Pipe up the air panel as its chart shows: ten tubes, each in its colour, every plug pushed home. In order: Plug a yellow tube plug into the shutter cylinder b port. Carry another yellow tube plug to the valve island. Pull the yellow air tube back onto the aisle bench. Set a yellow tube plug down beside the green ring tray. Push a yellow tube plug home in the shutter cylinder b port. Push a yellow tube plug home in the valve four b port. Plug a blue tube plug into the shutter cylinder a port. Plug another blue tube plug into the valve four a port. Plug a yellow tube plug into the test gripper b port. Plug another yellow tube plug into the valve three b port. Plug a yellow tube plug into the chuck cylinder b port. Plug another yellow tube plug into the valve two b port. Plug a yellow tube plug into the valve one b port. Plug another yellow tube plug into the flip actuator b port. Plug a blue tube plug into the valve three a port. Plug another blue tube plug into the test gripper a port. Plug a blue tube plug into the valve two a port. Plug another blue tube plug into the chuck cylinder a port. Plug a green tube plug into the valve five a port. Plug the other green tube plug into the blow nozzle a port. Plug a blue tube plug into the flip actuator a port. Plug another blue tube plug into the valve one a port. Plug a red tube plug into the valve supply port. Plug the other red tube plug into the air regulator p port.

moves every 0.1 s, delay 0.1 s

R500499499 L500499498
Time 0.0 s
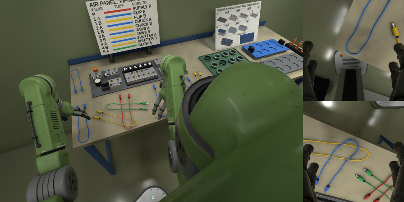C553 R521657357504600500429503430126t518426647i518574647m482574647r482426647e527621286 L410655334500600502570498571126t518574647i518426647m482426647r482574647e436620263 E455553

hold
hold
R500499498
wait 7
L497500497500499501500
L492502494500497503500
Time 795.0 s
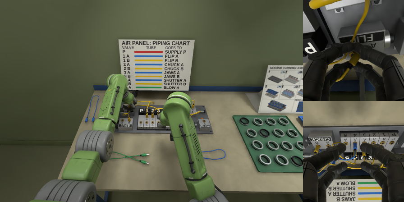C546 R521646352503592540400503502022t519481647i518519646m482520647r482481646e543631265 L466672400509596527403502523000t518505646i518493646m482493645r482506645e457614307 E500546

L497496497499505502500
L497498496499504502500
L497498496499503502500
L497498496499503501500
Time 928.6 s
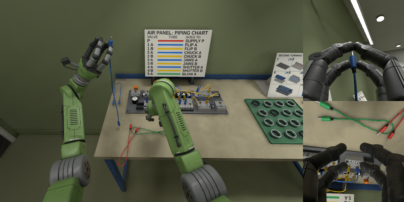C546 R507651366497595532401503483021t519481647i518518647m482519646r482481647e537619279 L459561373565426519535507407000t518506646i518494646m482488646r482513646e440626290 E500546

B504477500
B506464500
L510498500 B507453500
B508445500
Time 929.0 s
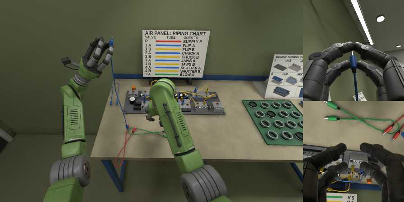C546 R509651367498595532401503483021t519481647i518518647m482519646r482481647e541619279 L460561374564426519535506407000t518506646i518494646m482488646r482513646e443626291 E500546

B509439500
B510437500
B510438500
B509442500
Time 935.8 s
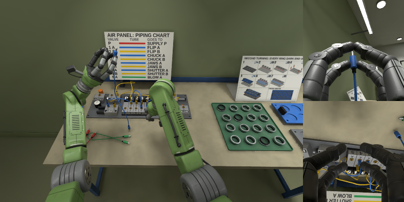C546 R507651366497595532401503483021t519481647i518518647m482519646r482481647e537619279 L462570372568430520535507406000t518506646i518494646m482488646r482513646e440629288 E500546

hold
hold
hold
hold
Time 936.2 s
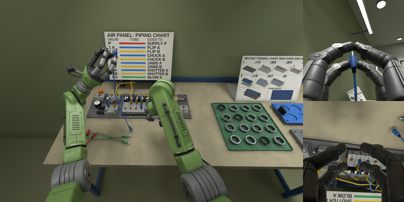C546 R507651366497595532401503483021t519481647i518518647m482519646r482481647e537619279 L462570372568430520535507406000t518506646i518494646m482488646r482513646e440629288 E500546

hold
hold
hold
hold
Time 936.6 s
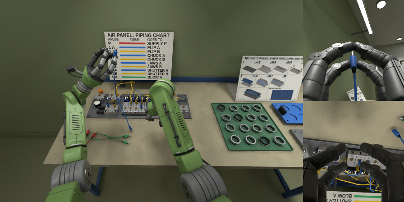C546 R507651366497595532401503483021t519481647i518518647m482519646r482481647e537619279 L462570372568430520535507406000t518506646i518494646m482488646r482513646e440629288 E500546

hold
hold
hold
R501500499
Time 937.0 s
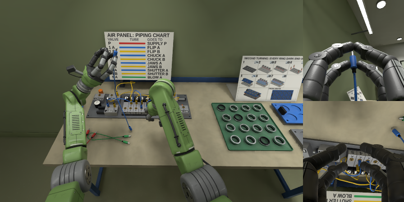C546 R507651366497595532401503483021t519481647i518518647m482519646r482481647e537619279 L462570372568430520535507406000t518506646i518494646m482488646r482513646e440629288 E500546

R499504498500497500500
R496508496499493500500
R493513495499489500500
R491517495499486500500
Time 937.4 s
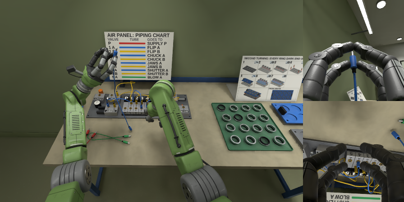C546 R506653366496595531402503479021t519481647i518518647m482519646r482481647e537620278 L462570372568430520535507406000t518506646i518494646m482488646r482513646e440629288 E500546

R490519495498485499500
R490518495498485499500
R489518495498486499500
R487518494499487500500
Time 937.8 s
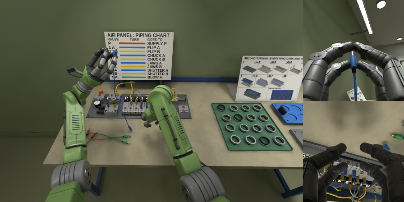C546 R502660364491596527409503459021t519481647i518518647m482519646r482481647e537622278 L462570372568430520535507406000t518506646i518494646m482488646r482513646e440629288 E500546

R486518495499487500500
R487516496499488499500
R487516496499489499500
R486516495499489499500
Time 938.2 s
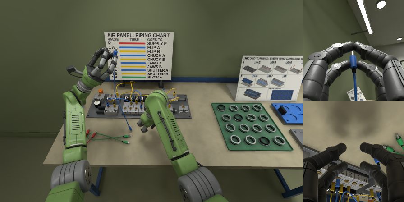C546 R496668362488597523418503443021t519481647i518518647m482519646r482481647e536624279 L462570372568430520535507406000t518506646i518494646m482488646r482513646e440629288 E500546

R484515495499490499500
R484514495499490499500
R484513496499491500500
R486513496499492500500
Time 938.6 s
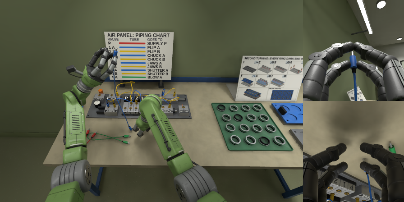C546 R489675361486597519428503431021t519481647i518518647m482519646r482481647e533625280 L462570372568430520535507406000t518506646i518494646m482488646r482513646e440629287 E500546

R489509497499494500500
R492506498500496499500
R496503498500498500500
hold
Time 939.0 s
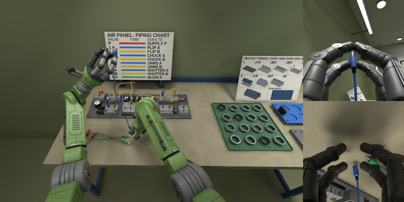C546 R484679360486598516435503424021t519481647i518518647m482519646r482481647e531626282 L462570372568430520535507406000t518506646i518494646m482488646r482513646e440629287 E500546

R501499499
hold
hold
R500500500500500498500
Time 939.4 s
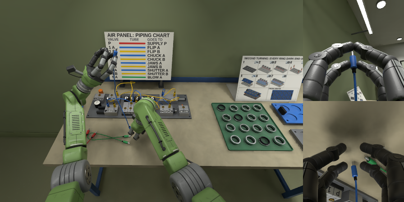C546 R484679360485598516435503424021t519481647i518518647m482519646r482481647e531626282 L462570372568430520535507406000t518506646i518494646m482488646r482513646e440629287 E500546

R498500501500500495500
R496500502499500493500
R494501502499501491500
R493501503499501490500
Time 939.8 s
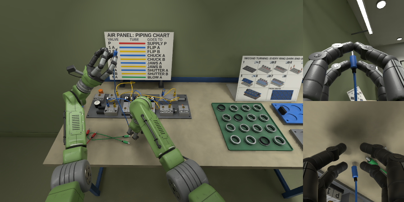C546 R483680361492599515435507424021t519481647i518518647m482519646r482481647e528624284 L462570372568430520535507407000t518506646i518494646m482488646r482513646e440629288 E500546

R493501504499500490500
R493500505500500492500
R493500505500500494500
R493501504500500496500
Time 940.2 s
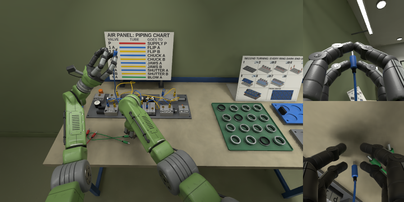C546 R480681363506599514436514424021t519481647i518518647m482519646r482481647e521619289 L462570372568430520535507407000t518506646i518494646m482488646r482513646e441629287 E500546

R493500504500500497500
R493500504
R494500505
R496501504
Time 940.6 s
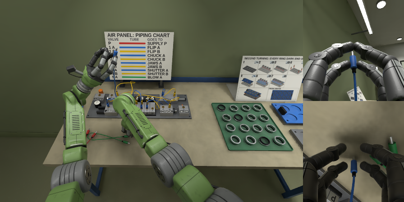C546 R477681365510599513437516424021t519481647i518518647m482519646r482481647e517615293 L462570372568430520535507407000t518506646i518494646m482488646r482513646e441629287 E500546

R497500502
hold
hold
hold
hold
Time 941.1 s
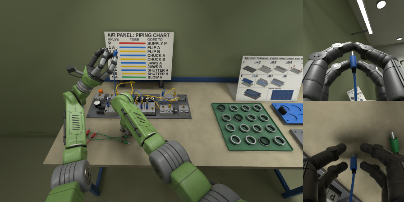C546 R475682366509599514437516424021t519481647i518518647m482519646r482481647e515614295 L462570372568430520535507406000t518506646i518494646m482488646r482513646e441629287 E500546

hold
R501499500
hold
R502499500
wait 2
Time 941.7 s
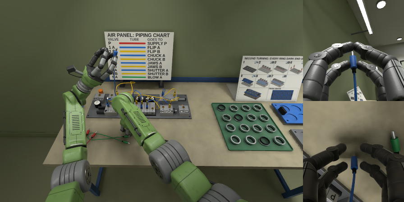C546 R476682367509599514437516424021t519481647i518518647m482519646r482481647e515614295 L462570372568430520535507406000t518506646i518494646m482488646r482513646e441629287 E500546

hold
R500498497
R500497497t500503500i500497500m500497500r500503500
Rt500505500i500495500m500495500r500505500
R501499498t500505500i500495500
